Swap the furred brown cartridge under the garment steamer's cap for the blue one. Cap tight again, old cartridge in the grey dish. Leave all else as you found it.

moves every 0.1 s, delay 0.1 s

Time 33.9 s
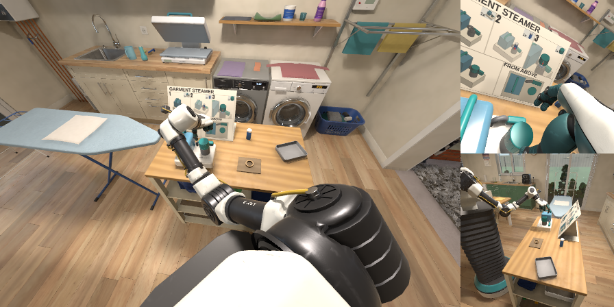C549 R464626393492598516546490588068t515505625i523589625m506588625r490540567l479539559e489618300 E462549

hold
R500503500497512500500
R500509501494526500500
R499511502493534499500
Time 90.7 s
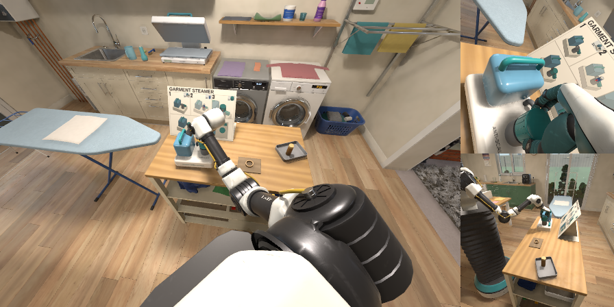C549 R464643394499600499458500591043t515517624i524574625m506575625r490543555l478542551e507623306 E462549

R502500500500556499500
R502500499500557499500
R502500499500557499500
R502500498500556498500
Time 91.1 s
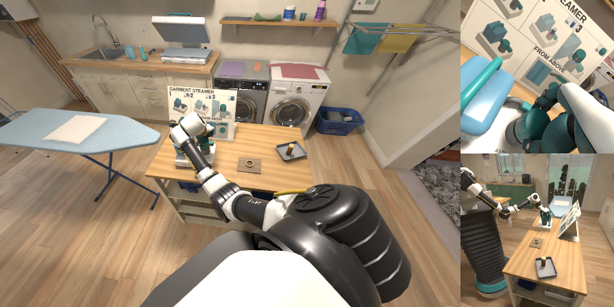C549 R464643394499600500537501593043t515516624i524574625m506575625r490543555l478542551e493618304 E462549

R502500498500554498500
R502500498500549499500
R502500497500544499500t503536489i498483496m500483495
R502499497499530500500t501516498i499493499m500493499
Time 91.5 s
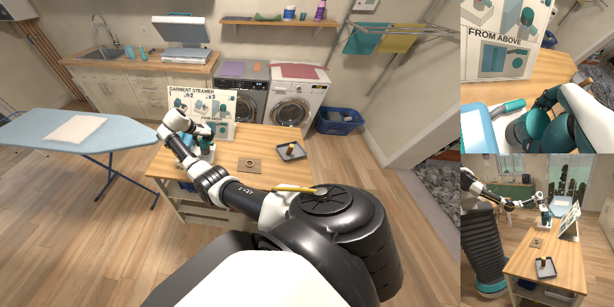C549 R465643394500600501590500545043t515516624i524574625m506575625r490543555l478542551e483603313 E462549

R502499497499514500500t500499500i500501500m500501500
R502499497499505500500t500498500i500503500m500503500
R501500497500502500500t500497500i500505500m500505500
R500499498500489500500t500493499i500509500m500509500r500498504l500499503
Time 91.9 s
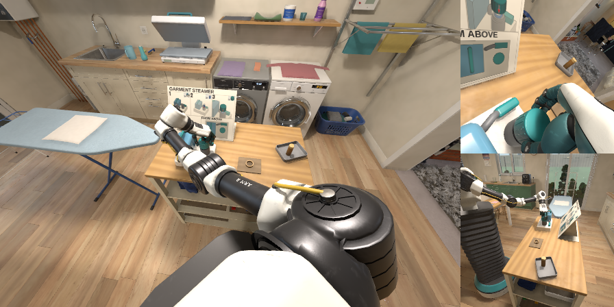C549 R465644393500600500595500532050t515512625i524577625m506578625r490543555l478542551e481599315 E462549

R499498499500471500500i500506500m500505500
R499498499500460500500t500498500r500498507l501498506
R499498499500452500500t500502501r500500504l501499503
R499498499501447500500r500500504
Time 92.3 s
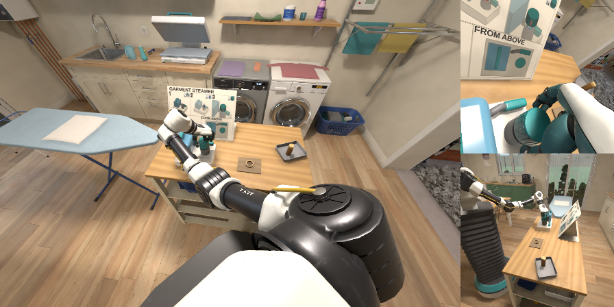C549 R464644394500600499565501576060t515508624i524583625m506583625r490541562l479539556e488613307 E462549

R499498498501444500500t500502500l500500502
R499498498500445500500r500500502
R499498498500445500500r500500502
R499498498500444501500l500500502
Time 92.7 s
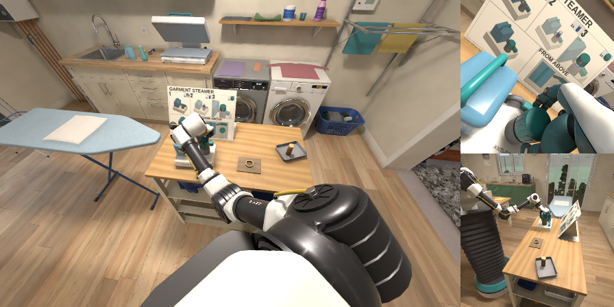C549 R464644394501600499490501599058t515510624i524583625m506583625r490541565l478539558e500623303 E462549

R500498498500443501500r500499501
R500497498500443501500
R500498497500444501500
R500498498499445501500l501500500
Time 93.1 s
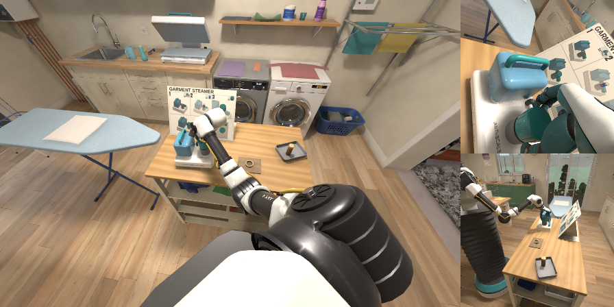C549 R464644393501600501420500560058t515510624i524583625m506583625r490540566l478539560e515621312 E462549

R500497499499444500500
R500497499499446501500
R500497498499453501500
R501497498499459501500
